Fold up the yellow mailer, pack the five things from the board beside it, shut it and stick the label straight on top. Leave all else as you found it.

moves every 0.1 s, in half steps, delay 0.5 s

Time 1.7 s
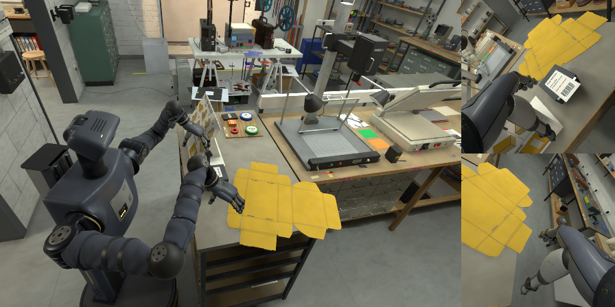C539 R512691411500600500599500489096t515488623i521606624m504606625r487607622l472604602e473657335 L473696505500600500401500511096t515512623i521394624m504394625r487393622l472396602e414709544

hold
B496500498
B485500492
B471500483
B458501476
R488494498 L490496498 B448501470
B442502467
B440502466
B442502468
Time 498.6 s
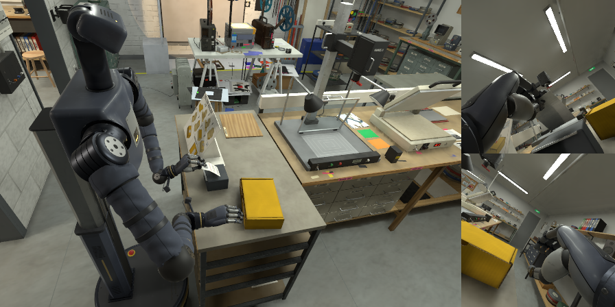C539 R524714413577560521560420505036t515522624i521572625m504573625r488573622l473575610e479660335 L485709486595521523479598495000t515456623i522447625m501448625r488454619l473452609e406676531

L530484487500504500500
L532486489500504502500t504470484i498522489m504513493
L530486491
L524488491500504502500
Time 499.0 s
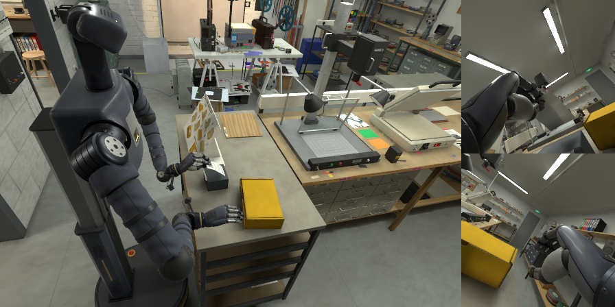C539 R524714413577560521560420505036t515522624i521572625m504573625r488573622l473575610e479660335 L492706483595523520478597495000t515456623i521447625m501448625r488454619l473452609e409675532

L518490492
L514494496
L508496496
hold
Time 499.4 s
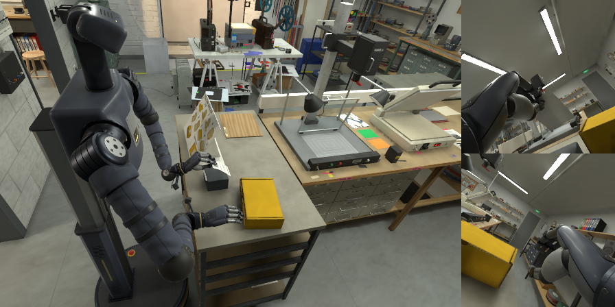C539 R524714413577560521560420505036t515522624i521572625m504573625r488573622l473575610e479660335 L499702481596523518477597496000t515456623i520447625m501449625r488454619l473452609e412675531

L500500500
hold
hold
hold
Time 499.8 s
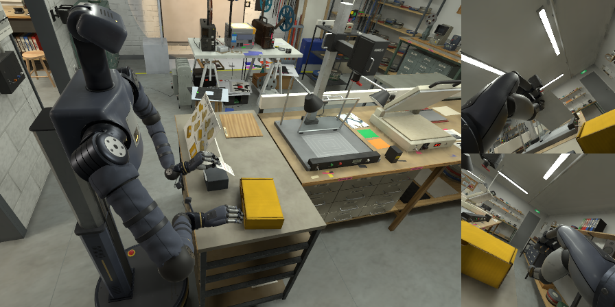C539 R524714413577560521560420505036t515522624i521572625m504573625r488573622l473575610e479660335 L502701480596524517476597496000t515456623i520447625m501449625r488454619l473452609e414675531

R504496502504496500500 L508500496500502500500t503471484m504513492
R510494504510490502500 L516502490
R514492504512488502500e512482492 L526502483500504502500
R516490504512488502500 L534500481502504502500
R516488504512488502500 L539502477502504500500
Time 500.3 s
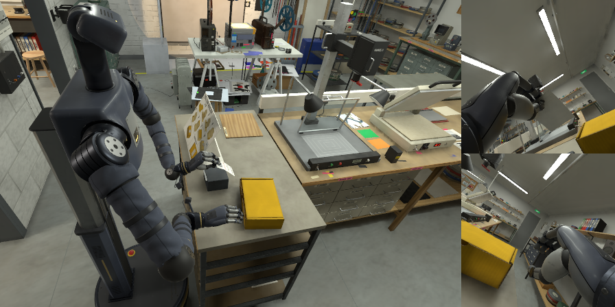C539 R524714413577560521560420505036t515522624i521572625m504573625r488573622l473575610e479660335 L502701480596524517476597496000t515456623i520447625m501449625r488454619l473452609e414675531

R518488504514488500500 L543504475502504500500
R518488506514486502500 L543504473502506502500
R518486506512484502500 L541504473502506502500
R520486506510482502500 L541504475502506502500
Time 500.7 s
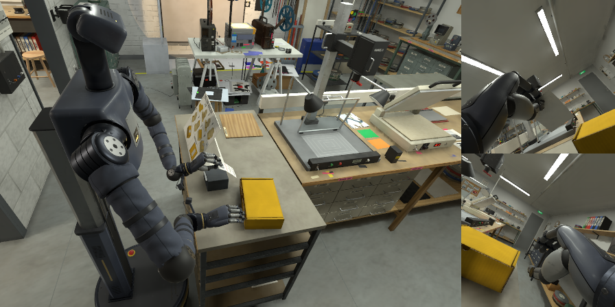C539 R526712415575559532561421504036t515522624i521572625m504573625r488573622l473575610e481657334 L507701477596525514476597497000t515456623i520447625m502449625r488454619l473452609e417676529

R522488505510482502500 L541506477502504502500
R522486507508480502500 L541504477502504502500e536500479
R522486507504478504500 L541504475502506502500t502471484i499523488m504513491
R524486507502478504500 L541504477502506502500
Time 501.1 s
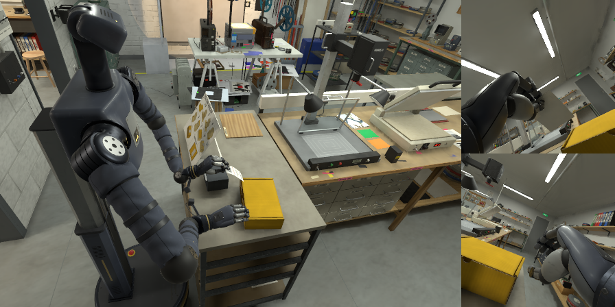C539 R530709416570556545561421503036t515522624i521572625m504573625r488573622l473575610e482653331 L516702471596525511475597500000t515456623i520447625m502449625r488454619l473452609e424678524

R526486509500478504500 L541506477
R526488509498478506500 L543506477502504500500
R526490511494478506500e520466500 L543506477502506500500
R526492511492478506500 L541506477502506502500
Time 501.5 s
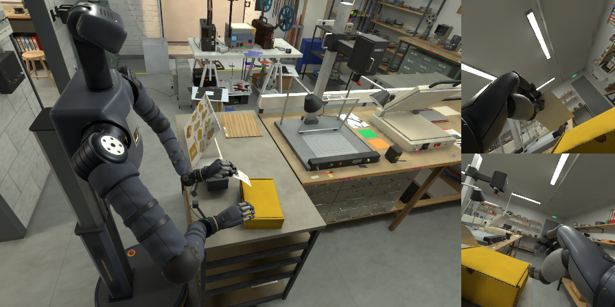C539 R534706418563554556562422506036t515522624i521572625m504573625r488573622l473575610e485648329 L525703466596525509474597502000t515456623i520447625m502449625r488454619l473452609e431678520

R528492511488478506500 L541504477502504502500
R528492511484478508500 L541504477502504502500t501472485m504514492
R528492511484480510500 L539504477502504502500
R526494511480482510500 L536506479502504502500
